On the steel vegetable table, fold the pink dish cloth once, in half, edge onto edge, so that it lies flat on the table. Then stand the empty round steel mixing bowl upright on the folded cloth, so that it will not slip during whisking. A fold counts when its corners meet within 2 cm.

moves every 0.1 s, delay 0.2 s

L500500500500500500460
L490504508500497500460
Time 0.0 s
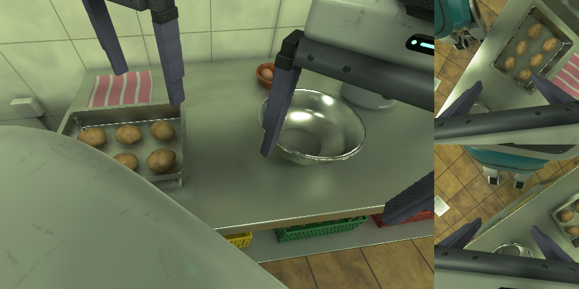C551 R528549281500600500420500560128e590494240 L468549325500600500420500560128e396492307

L475510521500491500460
L465515529500487500460
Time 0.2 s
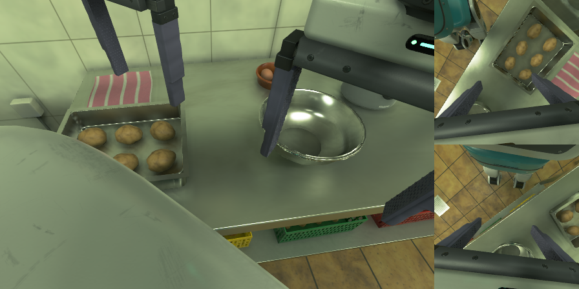C551 R528549281500600500420500560128e590494240 L468549325500600500420500560128e396492307

L463516531500487500460e481540501
L463515531500487501460e483530495
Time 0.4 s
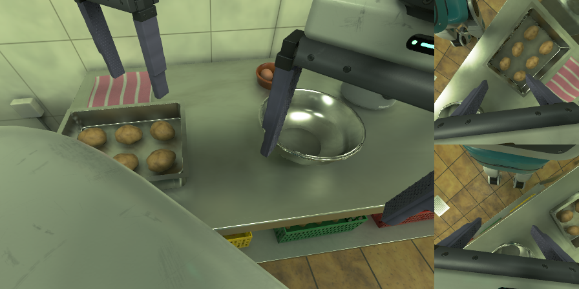C551 R528549281500600500420499560128e590494240 L461552331500600500415500553089e393498308

L463515530501487501460e487515489
L463516530501487501460e489494481
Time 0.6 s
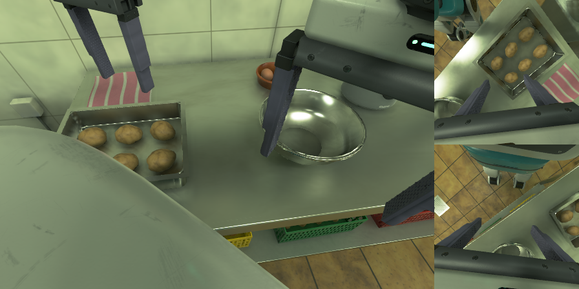C551 R528549281500600500420500560128e590494240 L453555338501600499410501544079e388508308

L462515530501486501479e492484479
L461515530501486501500e495489485
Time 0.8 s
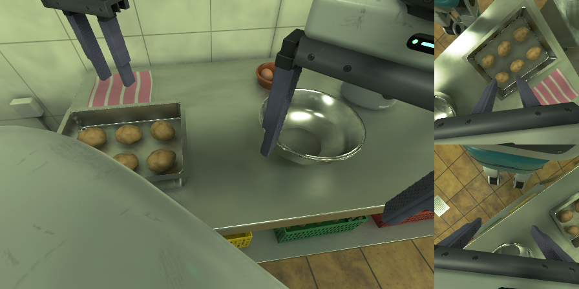C551 R528549281500600500420499560128e590494240 L445559344501600499406501535038e385512306

L462515531501487501500e497496492
L462515532501487501500
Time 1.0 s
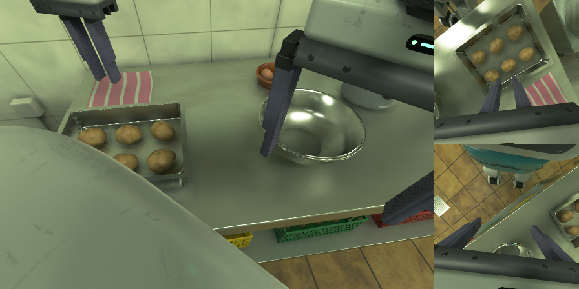C551 R528549281500600500420499560128e590494240 L437562351501600499403501525027e383509301

L462515531501486501500
L463515531501486501500
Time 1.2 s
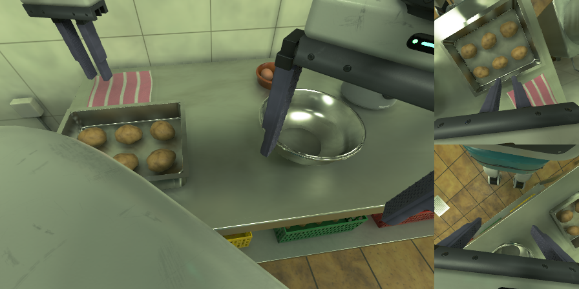C551 R528549281500600500420499560128e590494240 L429566358501600499401501515027e382508300

L463515531500487501500
L463516531501487501500
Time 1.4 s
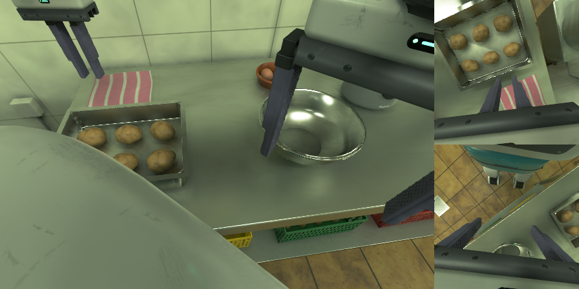C551 R528549281500600500420499560128e590494240 L420569365501600500400501505027e382509300

L463516531501487501500
L465519529501488501500
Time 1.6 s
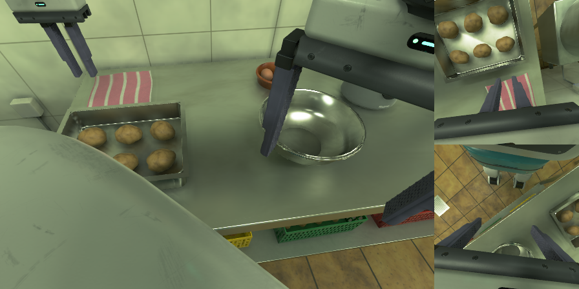C551 R528549281500600500420499560128e590494240 L412572371501600499400501495027e383511302

L469525527501490501500
L474531523501494501500
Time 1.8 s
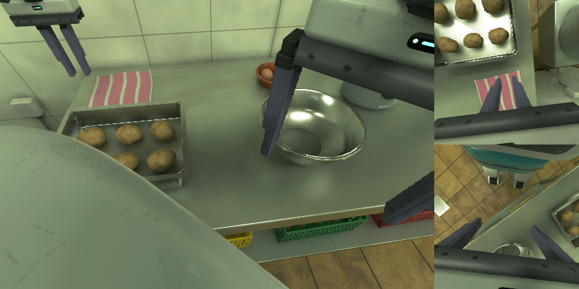C551 R528549281500600500420499560128e590494240 L404576378501600499401500485027e384514305

L480538517
L488530511501499501500
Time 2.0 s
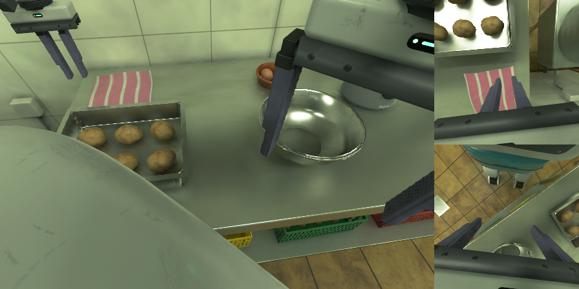C551 R528549281500600500420499560128e590494240 L398582383501600499402500478027e385519309

L495513505
hold
